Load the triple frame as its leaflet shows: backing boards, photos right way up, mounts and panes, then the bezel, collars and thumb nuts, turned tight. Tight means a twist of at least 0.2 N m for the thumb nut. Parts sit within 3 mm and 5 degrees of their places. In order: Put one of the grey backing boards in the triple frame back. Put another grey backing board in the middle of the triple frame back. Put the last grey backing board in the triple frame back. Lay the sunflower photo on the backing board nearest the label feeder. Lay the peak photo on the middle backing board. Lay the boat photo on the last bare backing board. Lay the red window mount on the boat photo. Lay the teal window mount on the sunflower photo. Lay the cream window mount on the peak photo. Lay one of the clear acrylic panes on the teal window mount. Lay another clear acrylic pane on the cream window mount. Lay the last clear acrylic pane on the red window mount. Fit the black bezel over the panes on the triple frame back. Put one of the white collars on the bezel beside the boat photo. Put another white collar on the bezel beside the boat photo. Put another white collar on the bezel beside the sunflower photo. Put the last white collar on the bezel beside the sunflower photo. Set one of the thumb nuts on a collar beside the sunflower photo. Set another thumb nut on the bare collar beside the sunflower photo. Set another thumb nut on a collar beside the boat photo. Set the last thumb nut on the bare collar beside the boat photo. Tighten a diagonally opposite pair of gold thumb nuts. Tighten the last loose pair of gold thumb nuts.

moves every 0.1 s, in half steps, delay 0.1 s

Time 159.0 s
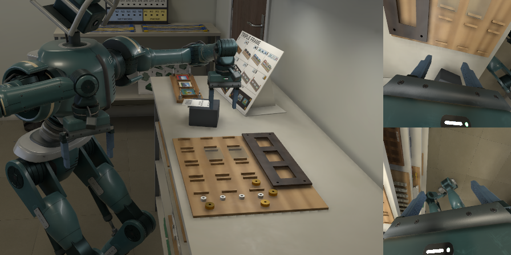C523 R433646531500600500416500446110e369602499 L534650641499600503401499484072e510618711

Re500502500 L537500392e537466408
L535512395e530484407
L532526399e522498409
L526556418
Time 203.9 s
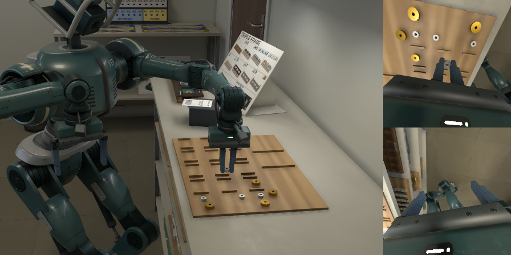C523 R431646524500600500414500450110e365601495 L531661550499600502401500490015e511611622

B472528538
B478523532
B485515522
B493507510
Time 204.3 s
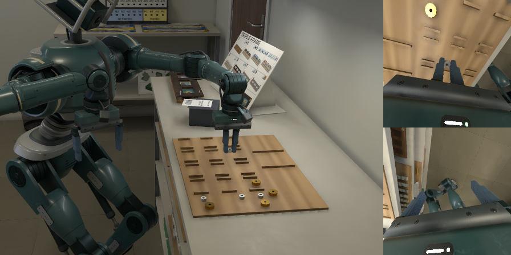C523 R438646544500600500420500440110e376601507 L535661581499600502402500479015e507611650

hold
hold
hold
hold
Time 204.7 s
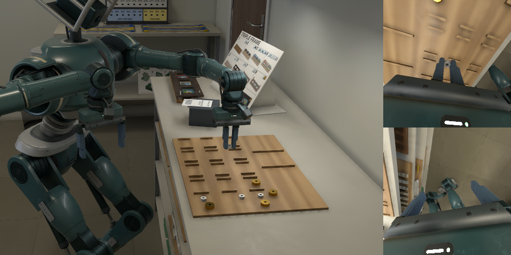C523 R439646546500600500421500439110e378601509 L535661585499600502403500477015e506611654

L500500500
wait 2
L499466503
L498436513
L487428543
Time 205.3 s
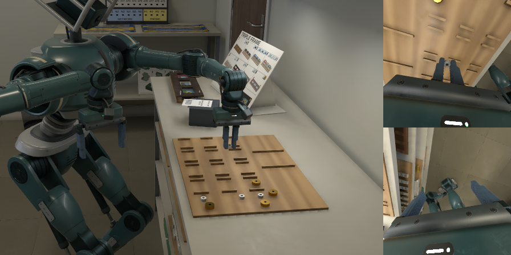C523 R439646546500600500421500439110e378601509 L535659585499600502403500477015e506610654

L477446576
L475470602
L473490610
L470504614
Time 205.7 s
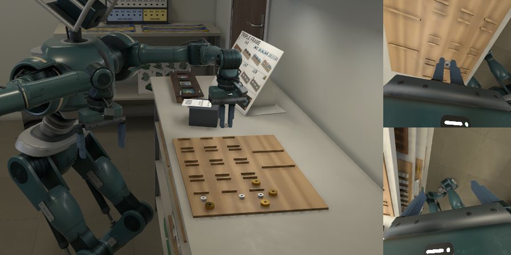C523 R439646547500600500421500439110e378601509 L532647599500600501403500477015e512605670

L467506613
L470504614
L474498612
L476500612
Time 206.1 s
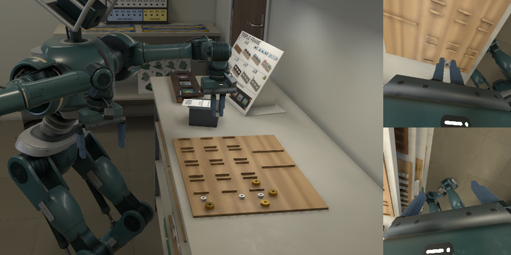C523 R439646547500600500421500439110e378601509 L526647622500600501403500477015e514608695

L479502613
L478502616
L475500615
L474502613
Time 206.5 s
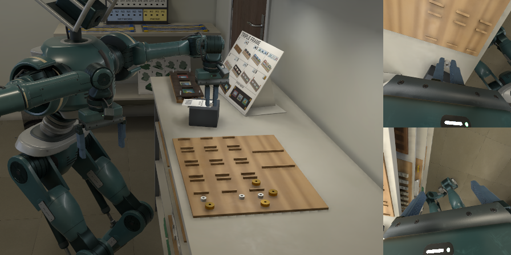C523 R439646547500600500421500439110e378601509 L522647646500600502403500477015e508609718

L474504613
L472506613
L469506612
L472504613
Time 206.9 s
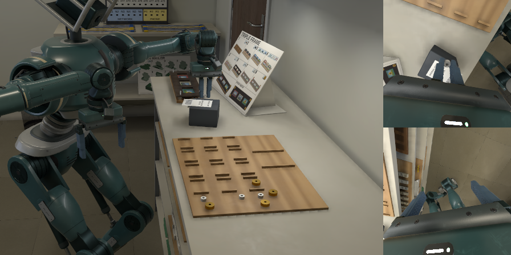C523 R439646547500600500421500439110e378601509 L517648669500600501403500477015e495611739

L476502612
L474500613
L473500614
L471498615e388506549
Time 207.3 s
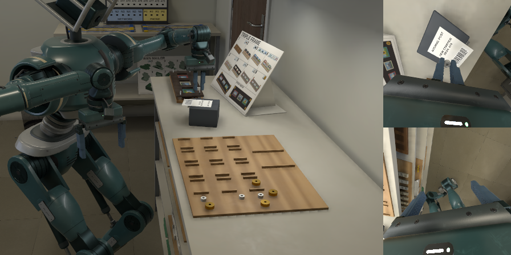C523 R439646547500600500421500439110e378601509 L511648693499600502403500477015e474612756

L472496617e389512539
L474496616e392506526
Re500498500 L476498612e395484515
L474500609e397462507
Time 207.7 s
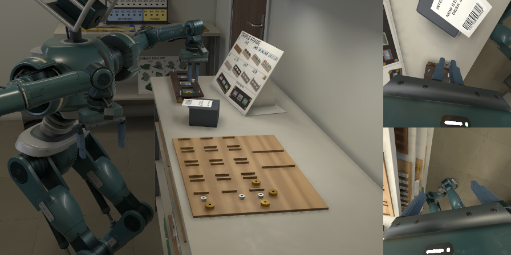C523 R439646547500600500421500439110e378601509 L506647718499600501403500477015e450613765

L474500609e402446498
L474498609e414450492
L473500610e429476490
L474500612
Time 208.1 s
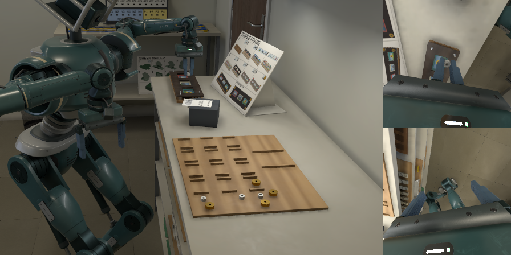C523 R439646547500600500421500439110e378601509 L501648741499600502403499477015e430604765

L475500615
L474498613
L474494609
L473498610e487504498
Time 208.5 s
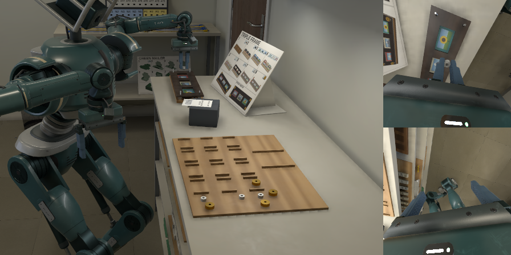C523 R439646547500600500421500439110e378601509 L496647765499600501403500477015e421603763

L471502611e496508500
L473506610
L476504612
L481502612
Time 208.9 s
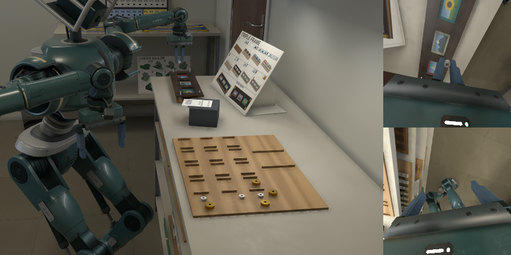C523 R439646547500600500421500439110e378601509 L490647788499600501403499477015e420604763

L482502614
L482504607
L484510597
L487520577
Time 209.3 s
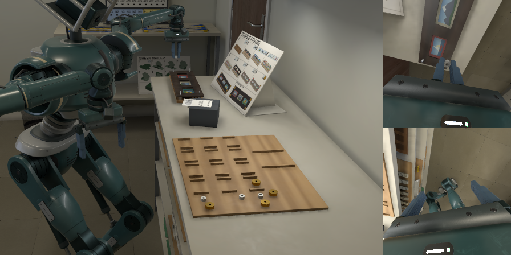C523 R439646547500600500421500439110e378601509 L486648811499600501403500477015e428603765

L489532560
L492546540
L494558523
L498560510e501530502
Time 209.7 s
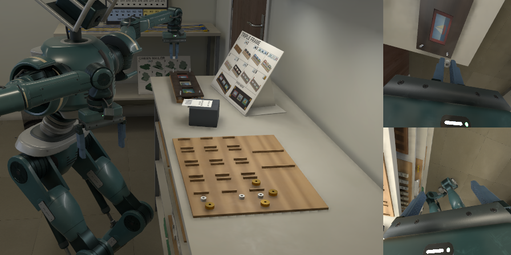C523 R439646547500600500421500439110e378601509 L483654825499600502403499477014e437605765

L499552503e497532504
L502532499e499520503
L502512499
hold
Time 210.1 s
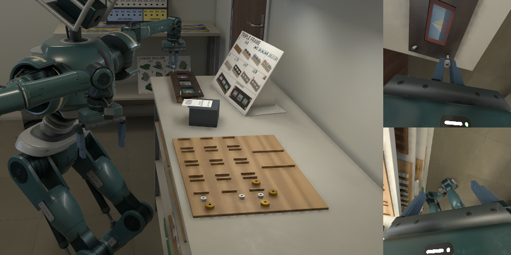C523 R439646547500600500421500439110e378601509 L482664826499600502403500477014e437610766

hold
hold
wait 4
L501500493
L502504490
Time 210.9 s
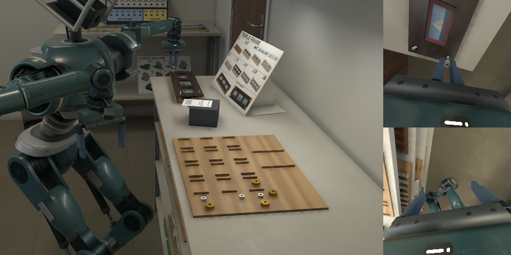C523 R439646547500600500421500439110e378601509 L482665826499600502403500477014e437610766

L501506493
L502506499
L501506502
L501506502
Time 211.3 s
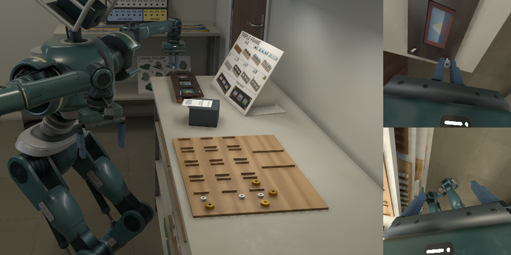C523 R439646547500600500421500439110e378601509 L483665825499600502403500477014e435611766

L501506502
L501506502
hold
hold
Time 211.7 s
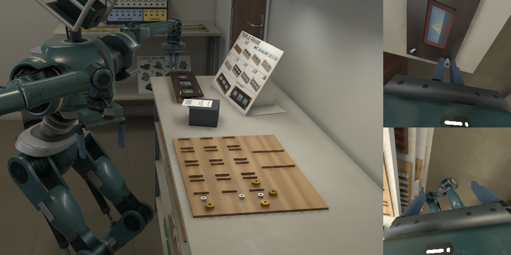C523 R439646546500600500421500439110e378601509 L483667825499600502403499477014e436611766

hold
L503514501
L504524503500500500515
L504520503500500500510
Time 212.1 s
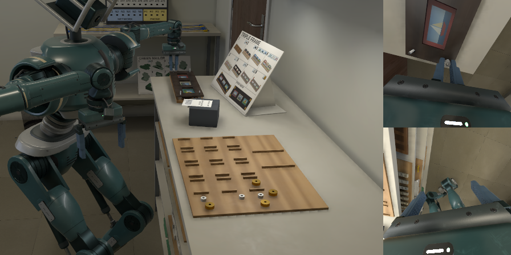C523 R439646546500600500421500439110e378601509 L483668825499600502403499477014e436611766

hold
L500502500
L500498500
L500484500
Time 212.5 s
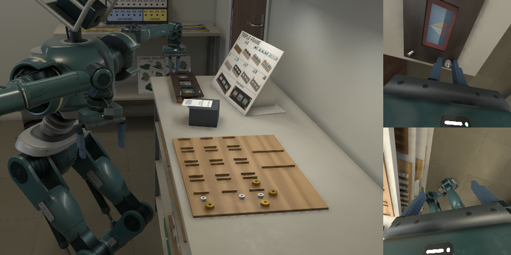C523 R439646546500600500421500439110e378601509 L483670825499600502403499477024e437612766

L500468500
L499458498
L499454498
L499470498
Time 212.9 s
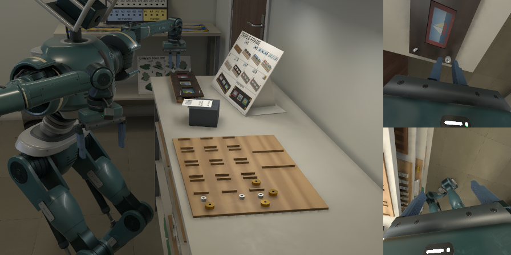C523 R439646547500600500421500439110e378601509 L483663825499600502403500477024e437610766

hold
L500500500
hold
B501499499
B504495492
